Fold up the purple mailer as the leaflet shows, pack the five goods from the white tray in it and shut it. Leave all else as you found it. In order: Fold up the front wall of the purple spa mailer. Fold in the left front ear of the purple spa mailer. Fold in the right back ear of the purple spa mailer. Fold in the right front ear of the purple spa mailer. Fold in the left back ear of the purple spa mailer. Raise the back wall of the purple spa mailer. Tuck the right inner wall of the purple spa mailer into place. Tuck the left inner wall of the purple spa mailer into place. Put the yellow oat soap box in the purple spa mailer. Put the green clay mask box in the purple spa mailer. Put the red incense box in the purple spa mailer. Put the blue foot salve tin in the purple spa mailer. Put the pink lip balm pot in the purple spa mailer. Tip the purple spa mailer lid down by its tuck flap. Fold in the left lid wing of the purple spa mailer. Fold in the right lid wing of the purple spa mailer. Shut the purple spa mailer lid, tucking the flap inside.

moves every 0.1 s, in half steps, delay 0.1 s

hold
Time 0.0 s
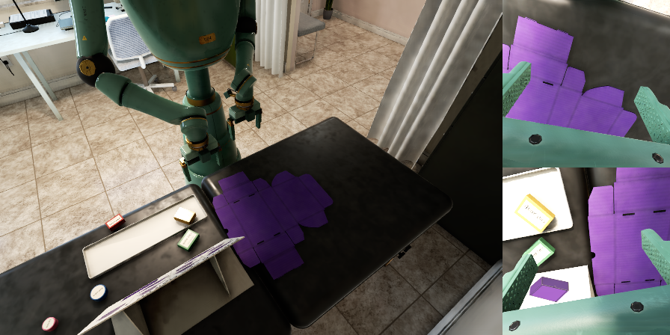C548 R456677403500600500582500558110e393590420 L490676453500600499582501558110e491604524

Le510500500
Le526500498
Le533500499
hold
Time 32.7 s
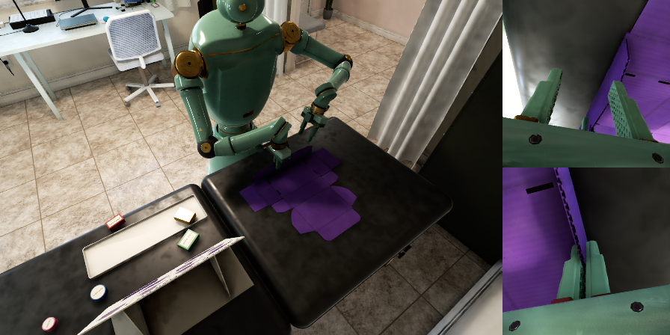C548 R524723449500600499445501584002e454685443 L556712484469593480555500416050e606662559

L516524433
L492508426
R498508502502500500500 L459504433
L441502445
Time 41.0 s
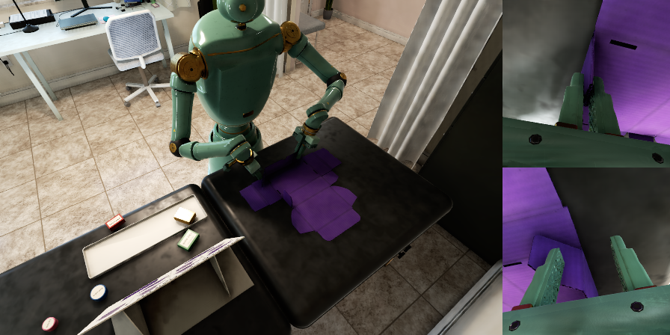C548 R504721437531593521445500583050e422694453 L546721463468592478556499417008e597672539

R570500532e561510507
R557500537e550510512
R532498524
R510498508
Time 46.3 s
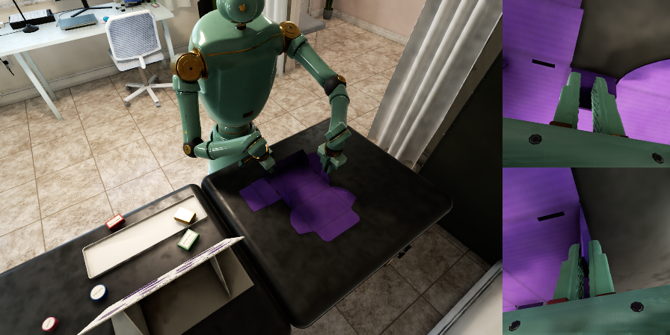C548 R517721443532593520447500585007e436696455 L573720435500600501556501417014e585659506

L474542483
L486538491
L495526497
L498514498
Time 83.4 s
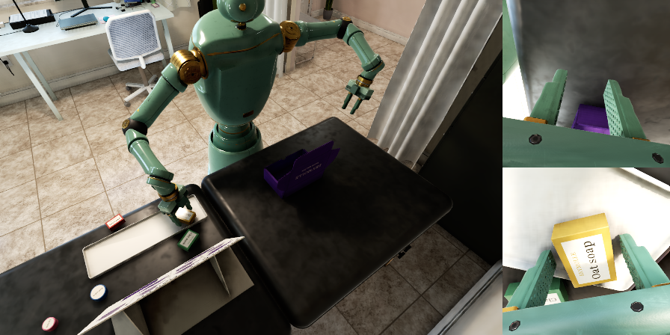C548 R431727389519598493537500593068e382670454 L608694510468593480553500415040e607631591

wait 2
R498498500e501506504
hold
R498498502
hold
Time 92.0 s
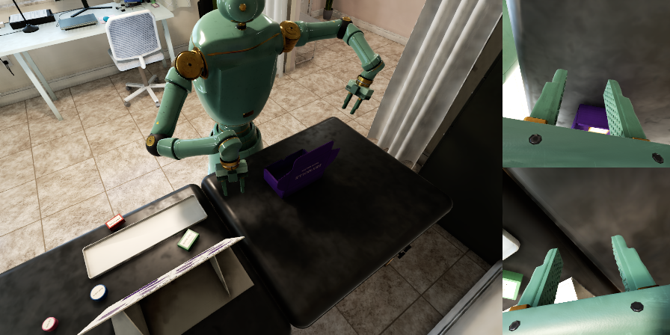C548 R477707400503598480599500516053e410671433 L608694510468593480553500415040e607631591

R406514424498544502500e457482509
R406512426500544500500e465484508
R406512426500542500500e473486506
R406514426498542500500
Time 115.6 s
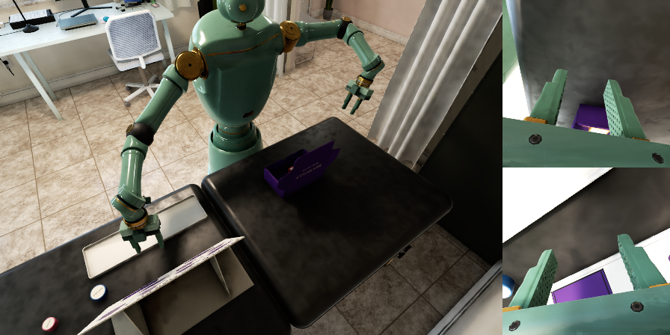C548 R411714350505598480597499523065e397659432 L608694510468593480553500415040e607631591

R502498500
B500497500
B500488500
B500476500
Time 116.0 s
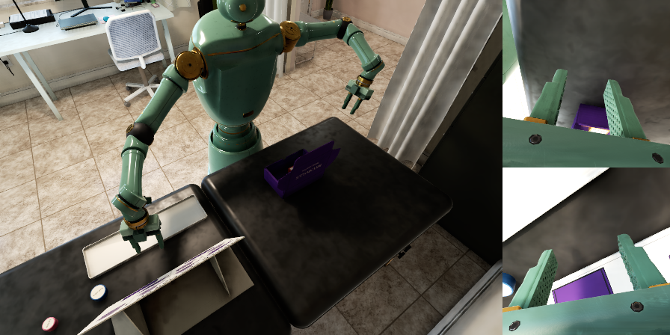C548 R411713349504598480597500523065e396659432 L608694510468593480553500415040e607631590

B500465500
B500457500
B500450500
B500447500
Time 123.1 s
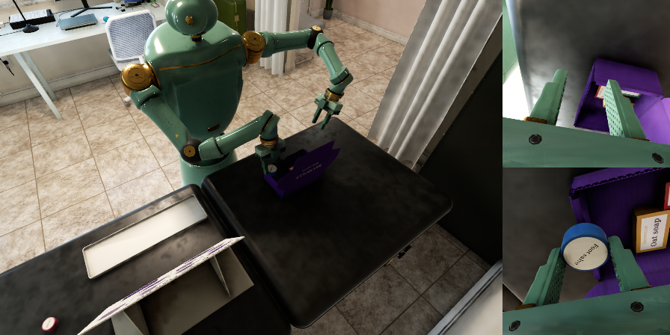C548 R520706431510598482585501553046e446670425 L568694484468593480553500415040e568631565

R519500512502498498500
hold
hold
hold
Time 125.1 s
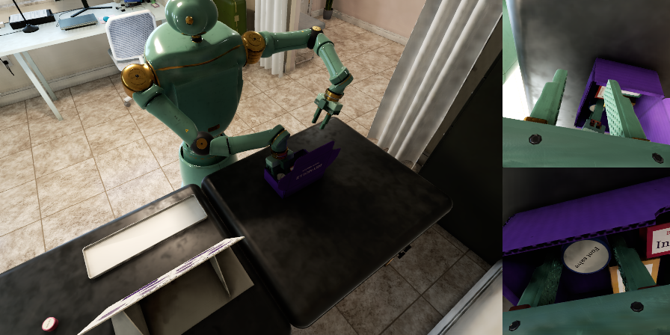C548 R528727435511598482584500554053e451672434 L569694484468593480553500415040e568631565

hold
R500498500
R500490500
R500450500
R498410498
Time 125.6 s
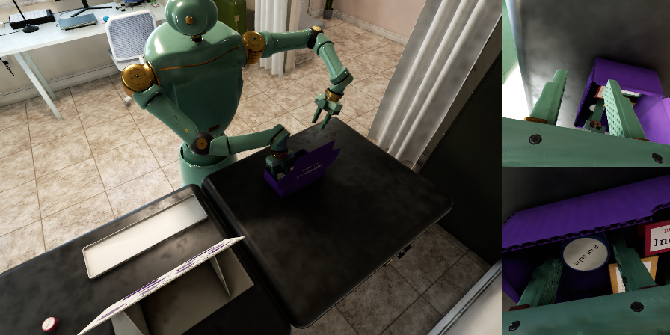C548 R528725435511598483584500554053e451672434 L569694484468593480553500415040e568631565

R484398491e496480470
R465408481e483486459
R432442461
R404480445
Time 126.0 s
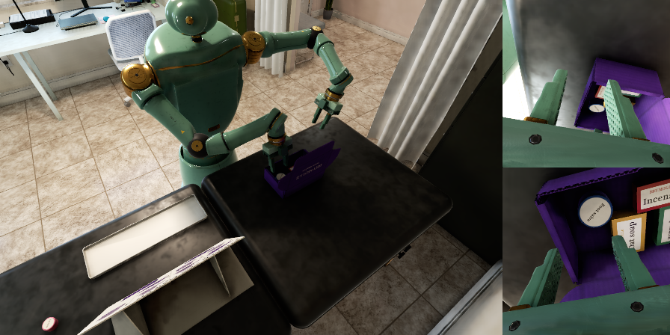C548 R523705432512598482584499554053e449669428 L568694484468593480553500415040e568631565

R390496436
R391500431
R393502431500502502500
R395504428500504502500e397510461
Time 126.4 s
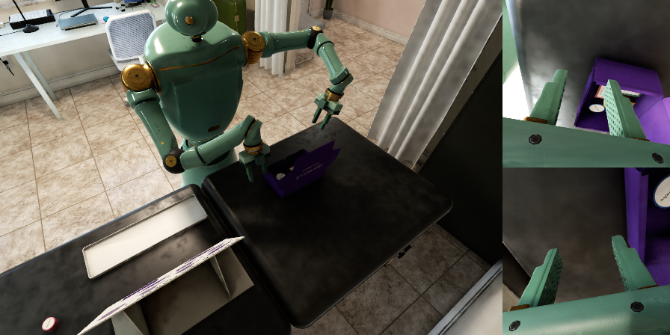C548 R500704417512598482584499554053e429674414 L568694484468593480553500415040e568631565

R396508426500504502500e398512473
R398510426500504502500e399506479
R398508424500504502500e397502485
R398508426500504502500e401500495
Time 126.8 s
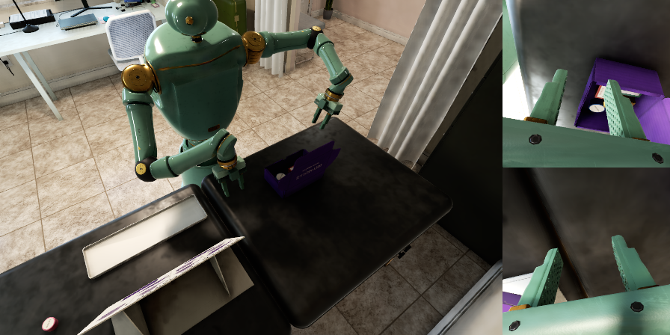C548 R478705401512598482586499551053e406676406 L568694484468593480553500415040e568631565

R398508424498504502500e404498500
R400508425498504502500e409494505
R398508426500504502500e412488509
R398506426500504500500e417486514
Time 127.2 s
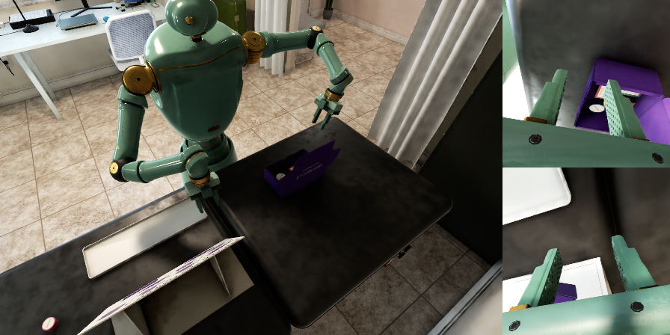C548 R455707384510598482587500549053e384676406 L568694484468593480553500415040e568631565

R400506425500504500500e425484514
R403508427498504502500e434480514
R401508427498504502500e440478515
R398506426500506500500e448480513
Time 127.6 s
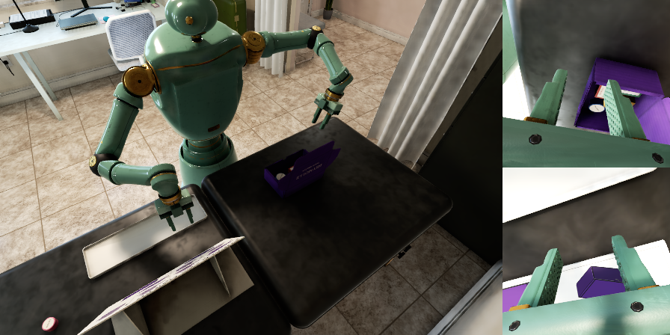C548 R433709367510598482589500547053e367672409 L568694484468593480553500415040e568631565

R400506425
R400506425498504500500
R401506427498504500500
R400506425498504500500
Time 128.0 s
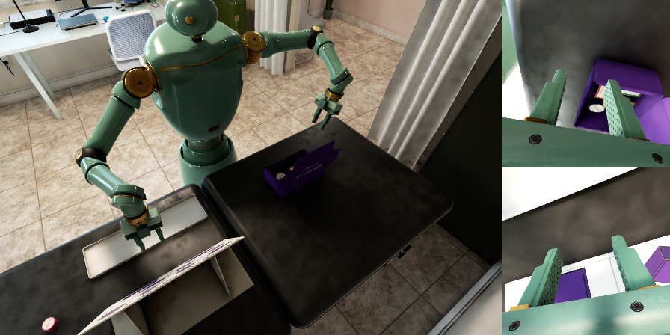C548 R411711350509598482590500544053e357667411 L568694484468593480553500415040e568631565

R403508427498504500500
R403506427498504502500e510492490
R400506425498504502500e522492481
R408508432500504500500e527488474
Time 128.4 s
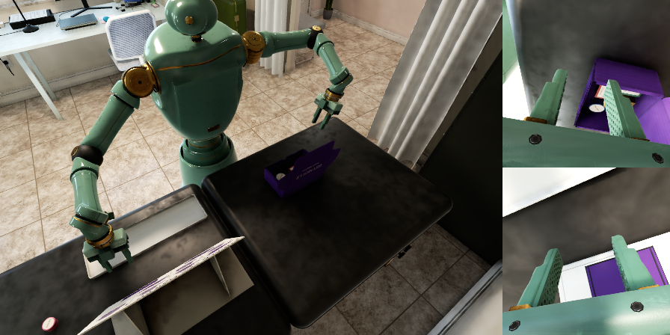C548 R389712333509598481591500541053e356664410 L568694484468593480553500415040e568631565

R444504459
R485500487498502502500
hold
hold
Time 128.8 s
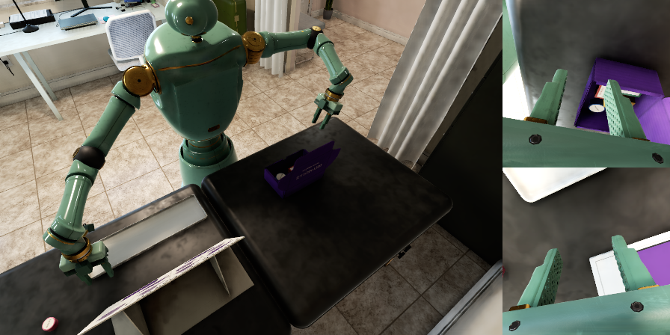C548 R379713325508598481592500540053e360662406 L568694484468593480553500415040e568631565

hold
hold
B500496500
B500487500
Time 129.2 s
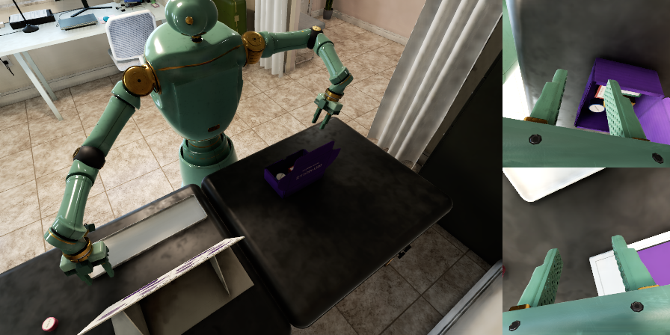C548 R379713325508598481592500539053e360662406 L568694484468593480553500415040e568631565

B500475500
B500463500
B500455500
R498500500 B500450501
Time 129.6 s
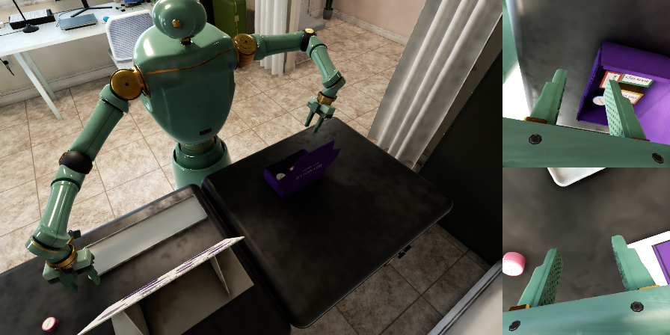C548 R368713318508598481592500539053e351662400 L557694477468593480553500415040e559631559

B500447501
B500449500
B500457500
B500465500
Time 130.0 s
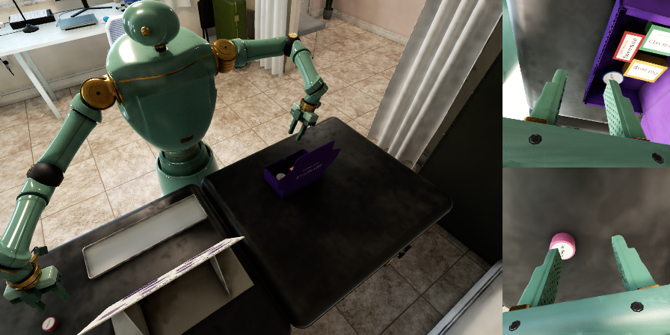C548 R349714305508598481592500539053e332662388 L538694465469593480553500415040e540631547

B500477500
hold
hold
hold
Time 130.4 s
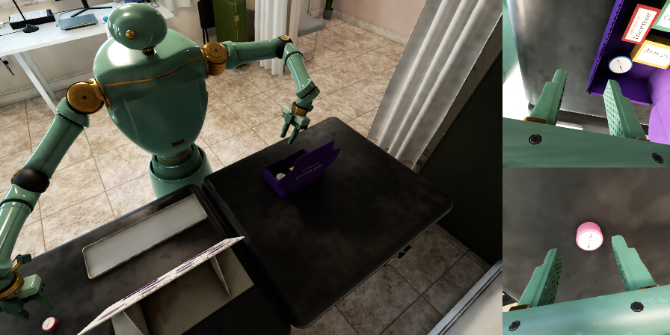C548 R343714301508598481592500540053e323662382 L532694461469593480553500415040e531631541

hold
hold
R507518484500500500509
R512538471
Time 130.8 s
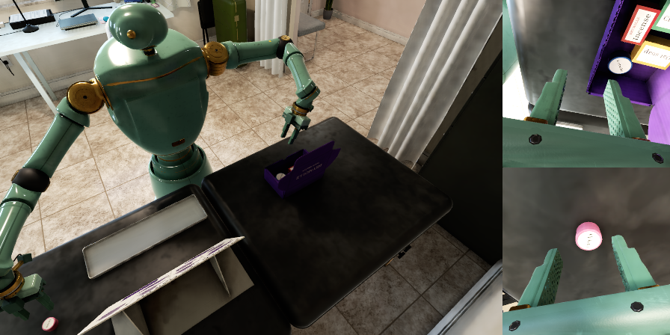C548 R343714301508598481592500539053e323662383 L532694461468593480553500415040e531631541

R510546478
R504542489
R501540496
R500536500
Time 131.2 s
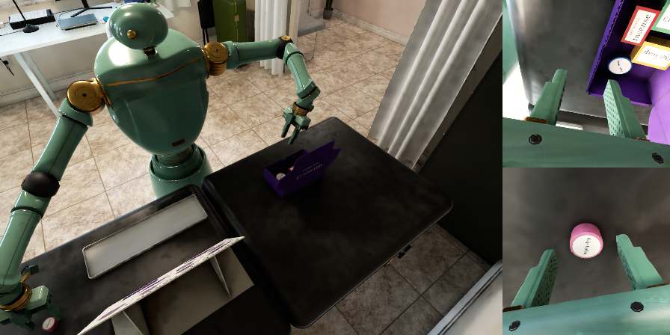C548 R345724296508598481592500540062e332663379 L532694461468593480553500415040e532631541

R500522500
hold
hold
R500498502500500500466
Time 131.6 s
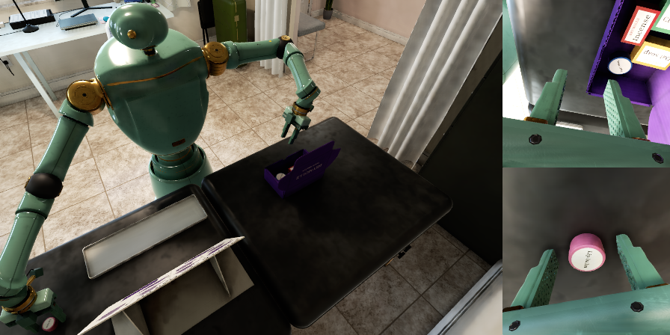C548 R345728296508598481592500540062e335664378 L532694461468593480553500415040e532631541

hold
hold
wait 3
R498494500500500500490
R498472500
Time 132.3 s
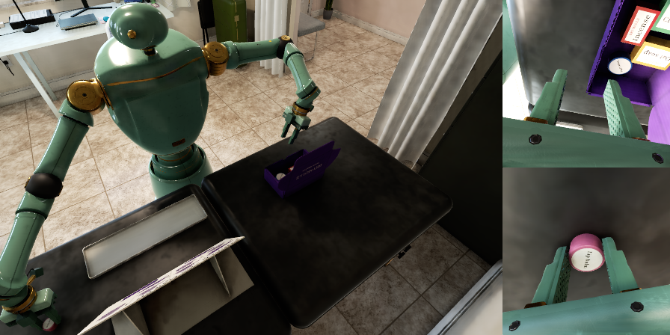C548 R345728297508598481592500540034e334664378 L532694461468593480553500415040e532631541

R500446500
R500424502
R500418502
R498446500
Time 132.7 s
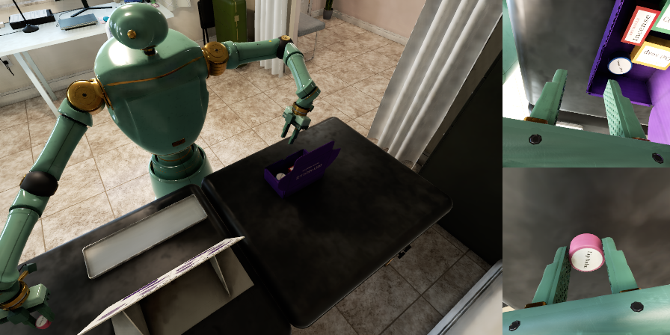C548 R345717296508598481592500539034e331662379 L532694461468593480553500415040e532631541

R498480500
hold
hold
R545496529
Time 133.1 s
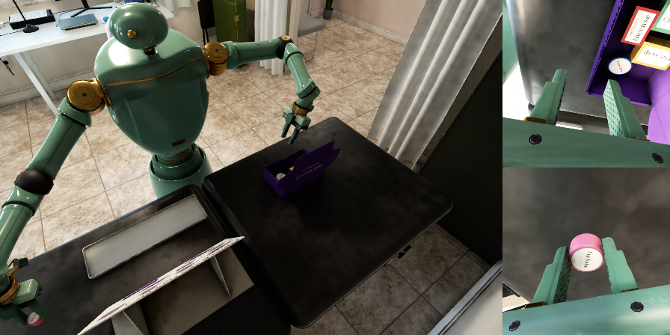C548 R345710296508598481592500540034e329660378 L532694461468593480553500415040e532631541

R588496559500496500500
R603498572500494500500
R603496572502496498500
R601498570502496498500
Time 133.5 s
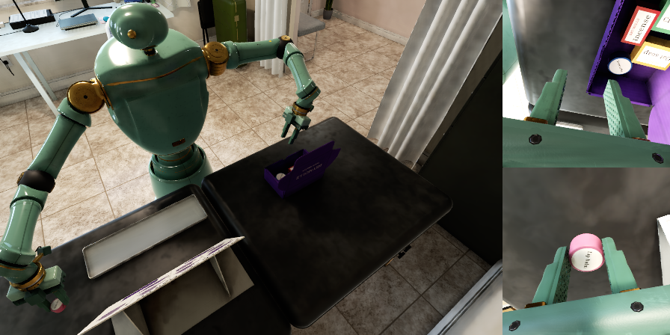C548 R360709307508598480591501541034e326665383 L532694461468593480553500415040e532631541

R604498574502494500500
R603496572502494500500
R603496570
R603496570502496498500
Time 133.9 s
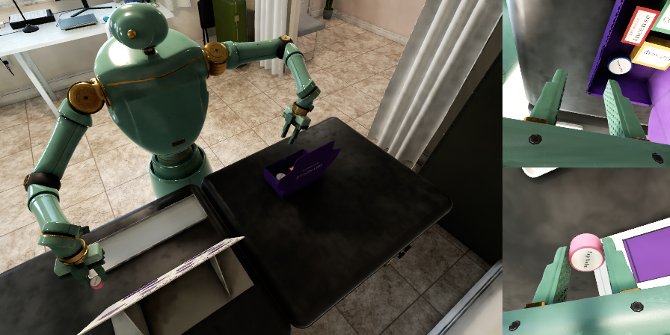C548 R383709323509598481590501544034e328669384 L532694461468593480553500415040e532631541

R603496572502494500500
R603496572502494500500e560522493
R603496570e566522494
R601494570500496500500e570516493
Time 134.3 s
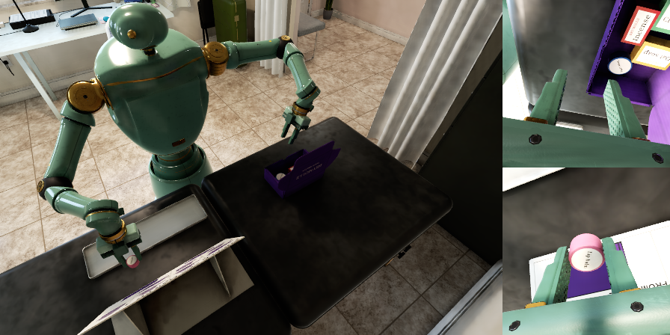C548 R405708338510598482588500548034e339673383 L532694461468593480553500415040e532631541

R601494570500494500500e574514494
R603496570e579510497
R601496568500496498500e582508503
R601494568500494498500e588506508
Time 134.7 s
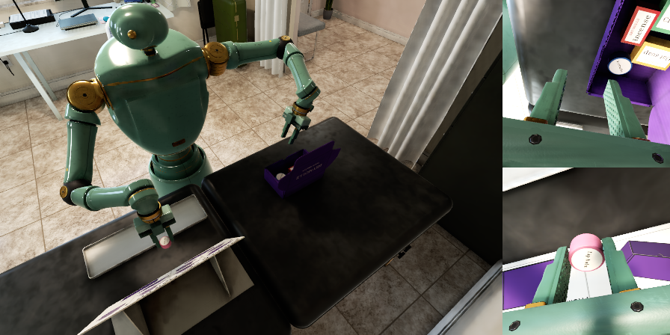C548 R428707354510598482587500550034e356676382 L532694461468593480553500415040e532631541

R599494569e590502511
R601496570500496500500e594498517
R594494566e589496522
R555494539500498498500
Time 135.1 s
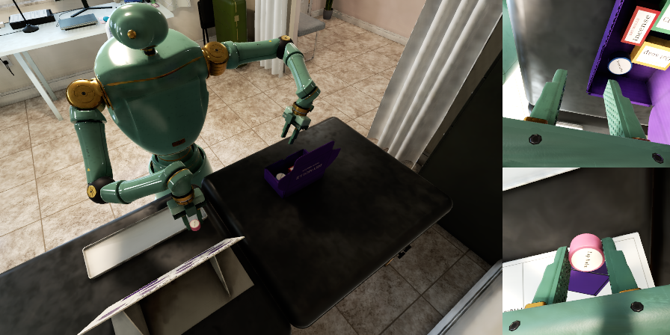C548 R450707370510598482585501553034e376676385 L532694461468593480553500415040e532631541

R517498513502498498500
hold
hold
R498498500
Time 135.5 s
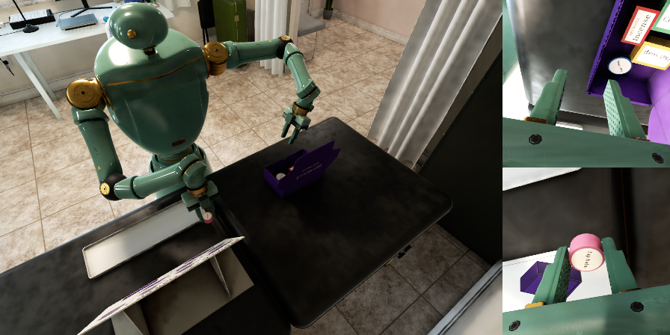C548 R458706375511598483584500554034e383676387 L532694461468593480553500415040e532631541

B500504500
B500511500
B500518500
B500525500
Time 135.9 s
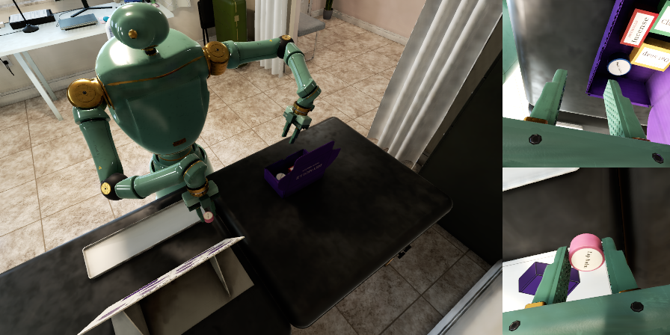C548 R459706376512598483584499554034e385676388 L534694462469593480553500415040e533631543

B500533500
B500540500
B500545500
B500549500
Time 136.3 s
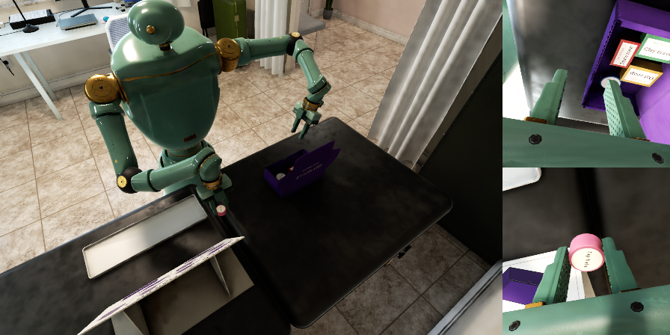C548 R471706384511598483584500554034e396676396 L546694470469593480553500415040e545631550

B500552499
B500555499
B500557500
B500556500
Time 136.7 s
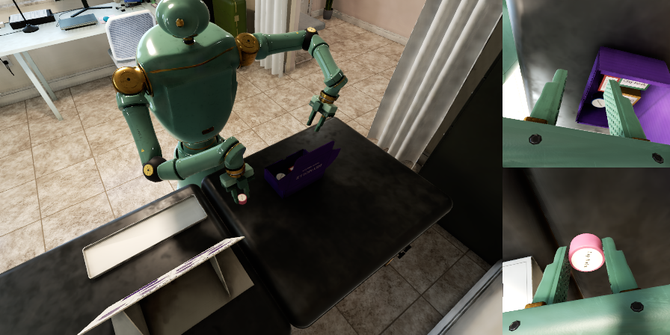C548 R490706396511598483584500554034e416676408 L565694482468593480553500415040e565631563

B500557500
B500554500
B500551500
B500547500
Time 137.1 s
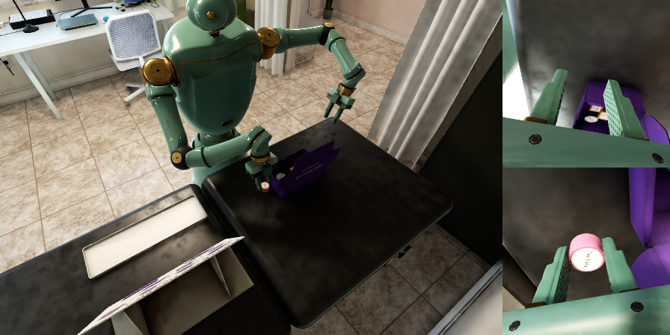C548 R511706410511598483584500554034e436676422 L586694496468593480553500415040e585631576

B500541500
B500536500
B500530499
B500524500
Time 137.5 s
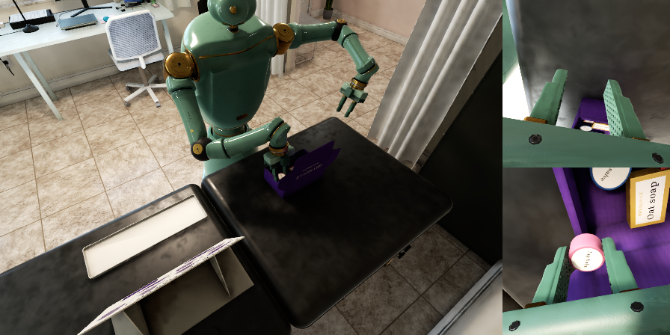C548 R527706420511598483584500554034e452676432 L602694506468593480553500415040e601631586

B500516500
B500508500
hold
hold
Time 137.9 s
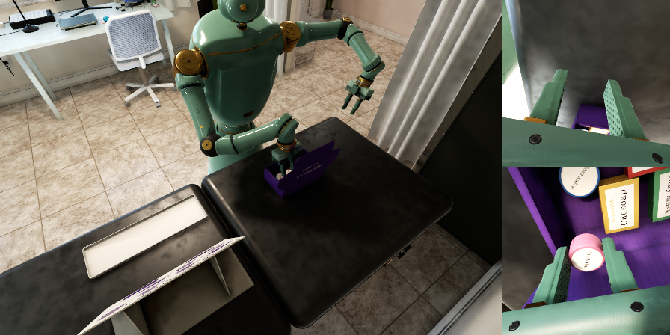C548 R533706424511598483584500554034e458676436 L608694510468593480553500415040e608631591

hold
R500504500
R498526500
R498550500
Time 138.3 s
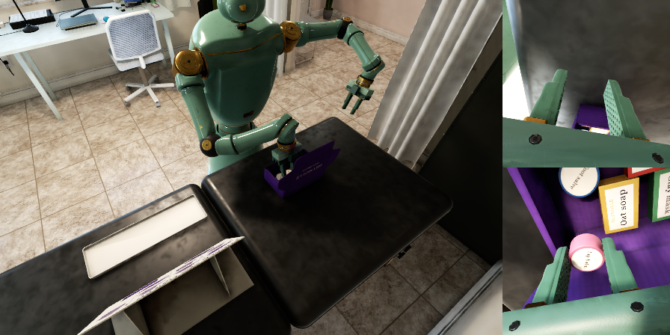C548 R533706424511598483584500554034e458676436 L608694510468593480553500415040e608631591

R500564500
R500562500
R500552498
R501538496
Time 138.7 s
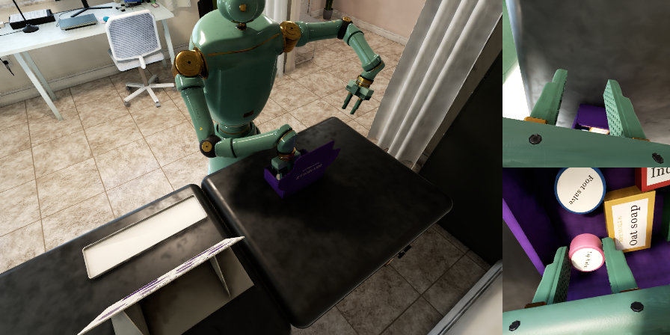C548 R533719424511598483584500554034e457681440 L608694510468593480553500415040e608631590

R503528495
R499532496
R499534496
hold
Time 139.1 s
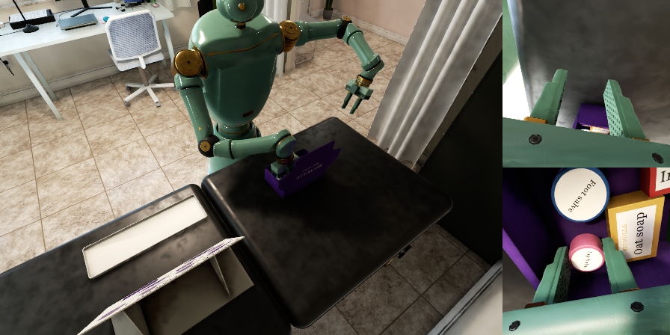C548 R534723424515598485584496554034e455682441 L608694511469593480553500415040e607631590

R502502498502500500500
hold
hold
hold
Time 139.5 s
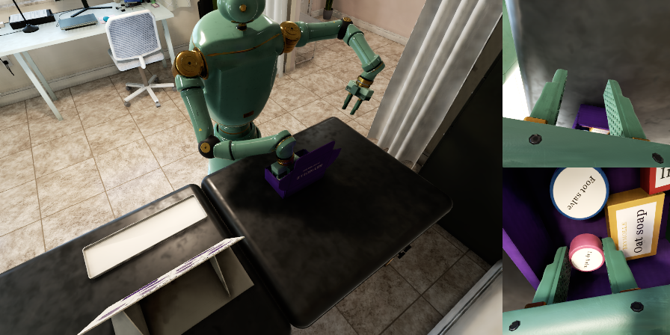C548 R534723423515598486584495555034e455682441 L608695510468593481553500415040e608631590

hold
hold
R496498501497500505500
R494492501495502507500
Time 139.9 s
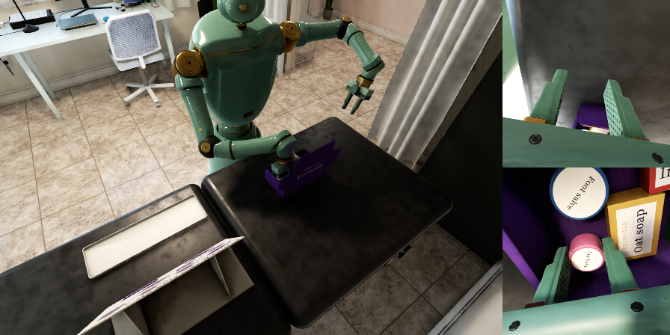C548 R534723423515598485584496554034e456682441 L608694510468593480553500415040e608631591

R494494499497502507500
R493496495498500502500
hold
hold
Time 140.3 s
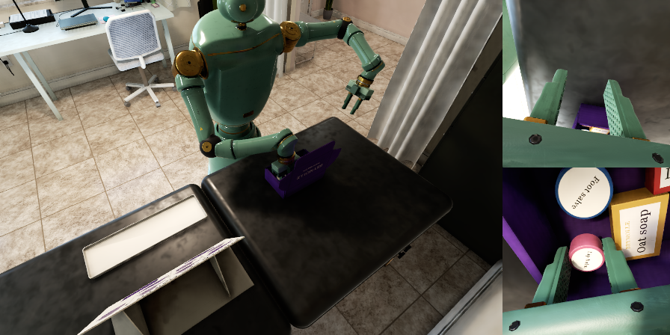C548 R533722423511598482584501554034e456682441 L608694510468593480553500415040e607631591

R498500500
hold
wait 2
R500506500
R500514500
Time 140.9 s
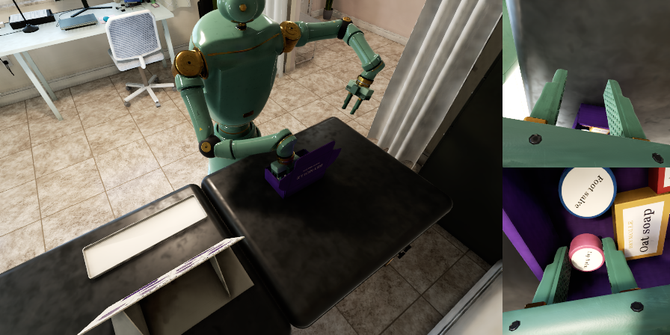C548 R533722423511598482584500554034e456682441 L608694510468593480553500415040e607631590

R502516502
R502514502
R500514502
R500512502
